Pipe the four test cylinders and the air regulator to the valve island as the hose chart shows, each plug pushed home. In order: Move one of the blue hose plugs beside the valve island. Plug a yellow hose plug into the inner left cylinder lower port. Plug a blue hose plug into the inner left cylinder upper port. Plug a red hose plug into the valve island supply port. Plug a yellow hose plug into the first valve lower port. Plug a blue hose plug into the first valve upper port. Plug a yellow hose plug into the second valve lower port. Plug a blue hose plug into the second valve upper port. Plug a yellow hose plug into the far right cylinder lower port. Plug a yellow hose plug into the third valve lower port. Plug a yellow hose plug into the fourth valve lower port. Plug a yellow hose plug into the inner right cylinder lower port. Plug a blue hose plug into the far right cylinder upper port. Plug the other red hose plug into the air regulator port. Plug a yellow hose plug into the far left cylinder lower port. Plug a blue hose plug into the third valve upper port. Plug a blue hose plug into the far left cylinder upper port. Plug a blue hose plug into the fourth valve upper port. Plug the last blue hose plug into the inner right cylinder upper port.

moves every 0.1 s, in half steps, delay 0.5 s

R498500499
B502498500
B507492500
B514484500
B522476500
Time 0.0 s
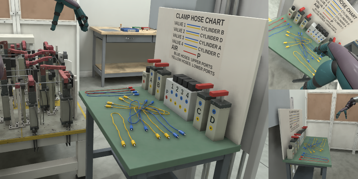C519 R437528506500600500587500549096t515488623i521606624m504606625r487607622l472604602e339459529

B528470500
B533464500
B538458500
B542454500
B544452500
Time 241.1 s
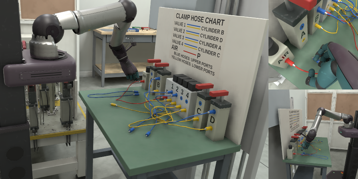C519 R507611622522587545562523425012t518528606i517566607m506544574r490540566l479540559e490509549

R460508391498398499500e536472348
R459514393499398502500
R459520393499398502500
R461528394501398502500
R462532396502398501500
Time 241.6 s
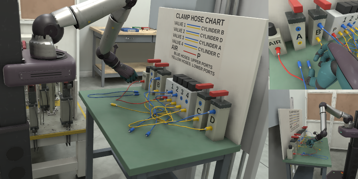C519 R499608599510585551598499481012t518528606i517566607m506544574r490540566l479540559e492492531

R467536404500406500500
R473540411499416498500
R484544425499428498500e449696259
R496550441499440496500
R502546461501456496500
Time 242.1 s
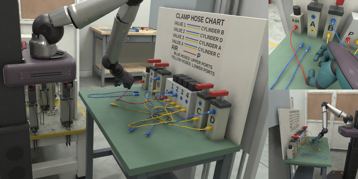C519 R490611581477585547590500543012t518528606i517566607m506544574r490540566l479540559e497492503

R502536480502472499500
R500524494
hold
R500504500500498500500
hold
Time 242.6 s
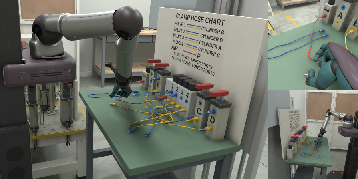C519 R483620563455586526551501586012t518528606i517566607m506544574r490540566l479540559e492520457

R498500499
hold
hold
hold
R498500501
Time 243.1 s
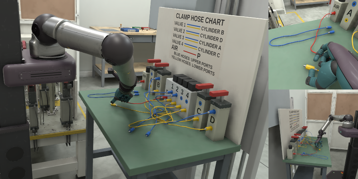C519 R483625560453586521540500592012t518528606i517566607m506544574r490540566l479540559e488536449

hold
R498500501
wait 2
R495502503
R493508504
R490518507
R490526507500498500500
R490530506
R493528504
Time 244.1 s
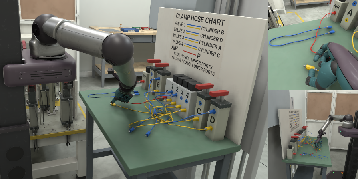C519 R483625561453586521540500592012t518528606i517566607m506544574r490540566l479540559e488536450

R495522503
R498516501
hold
hold
hold
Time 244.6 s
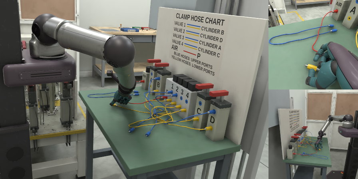C519 R482629562453586520539500592012t518528606i517566607m506544574r490540566l479540559e489538451

Rm500500501
hold
hold
Ri500499500
Rt500504500i501495500
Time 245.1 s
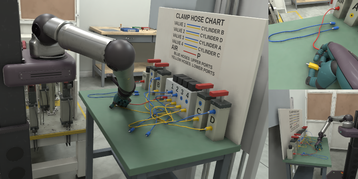C519 R481632562453586520539500592012t518528606i517566607m506544574r490540566l479540559e489541452

hold
Rt500504500i501495500
Rt500498500i500495500
Ri500495500
Ri500495500
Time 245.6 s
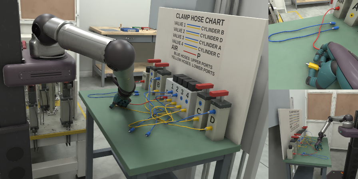C519 R481632562453586520539500592010t518529606i518565608m506544574r490540566l479540559e489541452

Ri501495500
Ri501495500
Rt500501500i500499500
Rt501513495i502491493m500500498r500500498l500500499
Rt502523489i504483486m500500497r500500497l500500497
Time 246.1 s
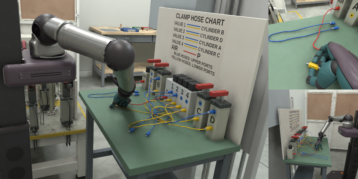C519 R481632562453586520539500592006t518529606i518557608m506544574r490540566l479540559e489541452

Rt504527484i505477480m500500497
R496498501m500500497r500500497
R490498506t504527482i506474478m500500497r500500497l501500498
R477494516m500500497l501501498
R460490530i507473477m500500497r500500497l500501498
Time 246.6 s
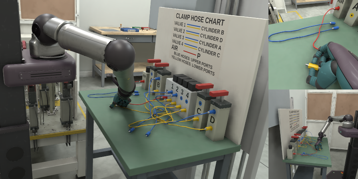C519 R481632562453586520539500592003t517532606i521555608m506544573r490540564l479540558e489541452

R442480546
R425466560500504500500m500500497r500501497l500500498
R431442562500512500500
R454418552501526498500t504525481m500500497r499501498l500501498
R492412543501544498500
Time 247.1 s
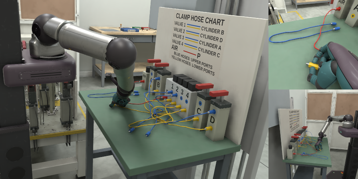C519 R479631564453586520539500592001t517534607i518556609m506544568r491540560l479540555e492538456

R528420541501562498500
R554436544500574500500i507472476m500501498r500501499l500500499
R570448547500582500500
R574458548498586499500
R576462548499588498500
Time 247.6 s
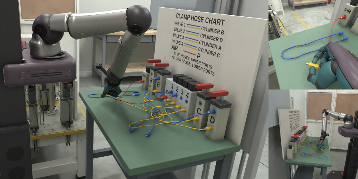C519 R468622575454586524547500588001t518534607i518556609m506544565r490541557l479541552e502515482

R575466550499590498500
R575466550501590498500
R575466552501590498500
R575466552500590500500
R574468554500590500500e460494584
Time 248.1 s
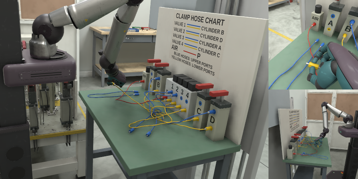C519 R480610585472586544585501553001t518534607i518556609m506545562r490542556l478541551e497492507

R574472556500590500500e470508577
R572482555501590504500e482530572
R571498557502590509500e495550569
R568522554504588514500
R561546550507586519500t502524482i507472475r500501500
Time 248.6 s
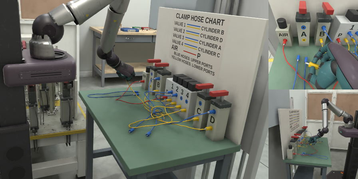C519 R498603595504586551600500493001t518535607i518556609m506545562r490542556l478541551e488484529

R551566539509580519500
R539580530512572518500
R530582521512558516500
R523576515509542511500
R518558509507524506500
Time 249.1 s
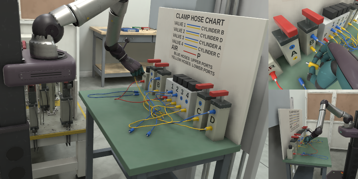C519 R514602606530586541577504436001t518535607i518556609m506545562r490542556l478541551e484490543

R513540506
R508522502
R502510501502502501500
hold
R499500498
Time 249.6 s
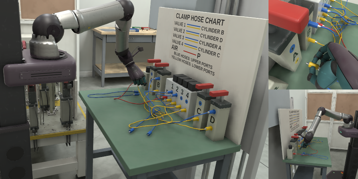C519 R522617612537587533542516411001t518535607i518556609m506545562r490543556l478541551e487510553

hold
hold
hold
hold
R501498496
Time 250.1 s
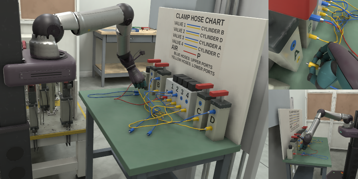C519 R523621613537587533539517409001t518535607i518556609m506545562r490543556l478541551e488515554

hold
hold
hold
hold
R512496501496502505500
R521496506495504511500
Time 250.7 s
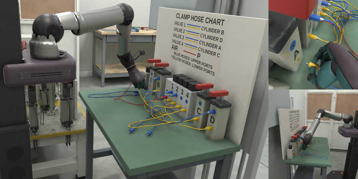C519 R523621613537587533539517409001t518535607i518556609m506545562r490543556l478541551e488515554

R527496508495504511500
R523498506
R517496505
R513496504
R511498505
R509498505
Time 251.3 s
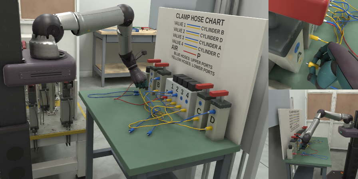C519 R526621613534589530537517409001t518535607i518556609m506545562r490543556l478541551e488517554

R508498502
hold
hold
hold
R503498503500510500500t503523483
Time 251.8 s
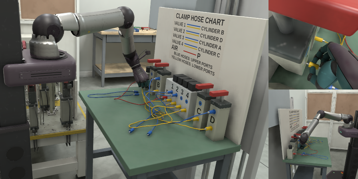C519 R529621615533590530536517408001t517535607i518556609m506545562r490543556l478541551e488519554

R505496505499518502500
R509496507499518502500
R512496508
R516496509
R520496510t505526480i507471476
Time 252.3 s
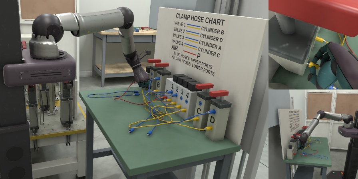C519 R529621615533590529535517408001t517535607i518556609m506545562r490543556l478541551e488519555

R524494511
R526494511
R524494511t507524482
hold
R515494506
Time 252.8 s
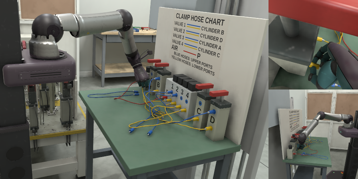C519 R530621616534590526528517405000t516536606i518557609m506545562r490543556l478541551e487522557

hold
hold
R506494502t504513492i504482490
R499494498t501500500i500499500
Rt500498500i500502500
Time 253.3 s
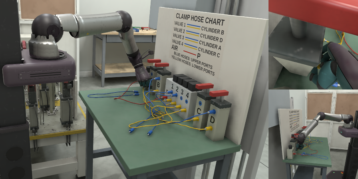C519 R532621616534590526528517405000t513537605i518559609m506545562r490543556l478541551e487524557

R496494499t500496500i500504500
R493492496t500491502i499507499m500499503r500499502l500499501
R488486492t502493501i499506498m500498507r500500504l501497503
R480474484t503496501m500499509r500499504l501498505
R467464478t503500500i500500499r500497504
R445454468499502498500m500501505r500497504l500500502
R421452463495502495500m500500503r500499505l500500502
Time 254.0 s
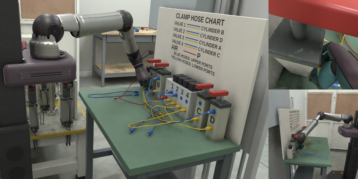C519 R532621617535590526528517405005t513534605i518562609m506545562r490543556l478541551e487522557

R399460468489502489500t501500500i500499500
R383472480484500483500r500500502l500500502
R377488495481500480500r500500501
R382500505483502481500l501500502
R409520506487502486500
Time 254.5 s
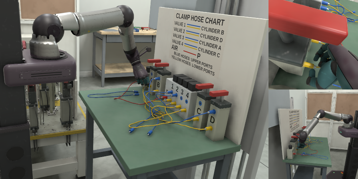C519 R527616614535590526528517405012t516528606i517566608m506544572r490540562l479539556e487516555

R439536504492502492500
R469538500
R486528498
R494516498
hold
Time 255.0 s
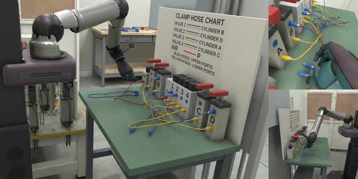C519 R503611611546588516528503404011t517528606i517566608m506543574r490540566l479539559e478510563

hold
hold
hold
R507500498499498504500
R518502497496498507500
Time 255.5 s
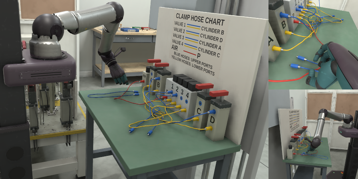C519 R497617611548587514528500404011t517528606i517566608m506543574r490540566l479539559e476515567

R532504496494498513500
R542508497491496516500
R550508499490496520500
R552510500490494520500
R552508498490496520500
R551512497490496522500
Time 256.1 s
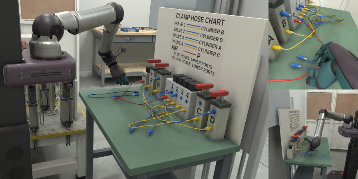C519 R499617612546588513528499404011t517528606i517566608m506543574r490540566l479539559e477516566

R542520497488496522500
R534530499488494520500
R517536505491496516500
R503538511494496513500
R493532519
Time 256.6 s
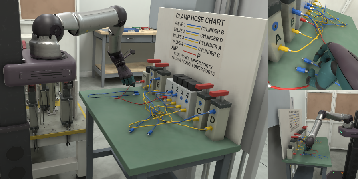C519 R507620612534594508531497405011t517528606i517566608m506543574r490540566l479539559e480519564

R487526523
R490518520
R493516510
R495510509506500502500
R495508511509500505500
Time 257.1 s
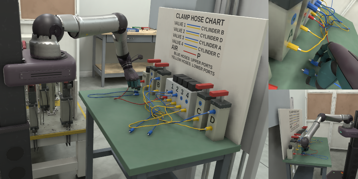C519 R513626612521598502534495406011t517528606i517566608m506543574r490540566l479539559e481527564

R494504513509500505500
R492506514
R492504512
R493502509503500497500
R497500503506500485500
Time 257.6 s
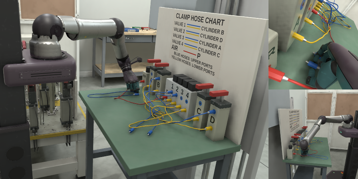C519 R511630616519598502535495406011t517528606i517566608m506543574r490540566l479539559e478533567

R498498499511500474500
R497498497511500476500
hold
hold
hold
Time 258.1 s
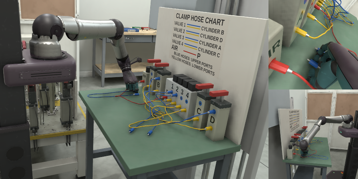C519 R510632619518598506535500406011t518528606i517566608m506543574r490540566l479539559e477534568

hold
hold
R502498494t500505500i501495500
R503498490
R503498490501500498500i501495500
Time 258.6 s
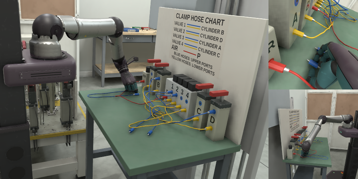C519 R510632620530595511535500406011t518528606i517566608m506543574r490540566l479539559e477531568

Ri500495500
Rt500501500i500495500
Rt500498500i500499500
Rt501509495i502490494m500500499r500500499l500500499
Rt502521488i504481487m500500497r500500497l500500498
Rt504527482i506476481l500500497
